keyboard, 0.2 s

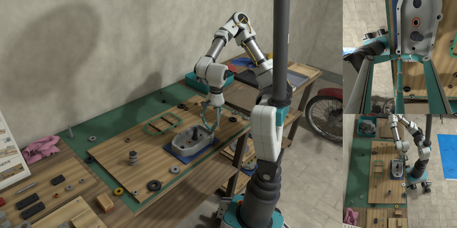R 220 767 1015, 3 100 -2, -23 2 97, 5, tips 0 -10 198, 7 4 198, -7 4 198. Base. Camera 872, 2 56 83, 100 -3 0

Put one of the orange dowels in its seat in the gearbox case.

> a1 f6 s3 x5
